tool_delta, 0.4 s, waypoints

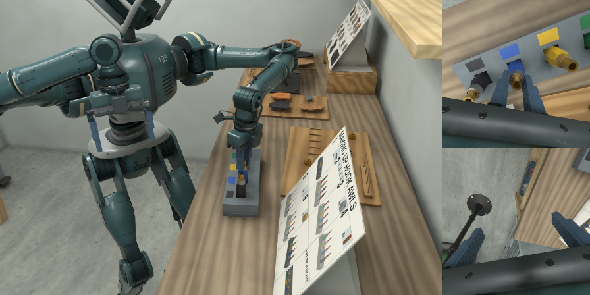R -230 450 855, 8 99 -12, 93 -4 37, 110. L 53 643 1059, -4 100 3, 64 0 77, 22. Base. Camera 1565, -1 48 87, 100 2 0

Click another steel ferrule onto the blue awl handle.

R500500500 L501500501500500500517 B500500500
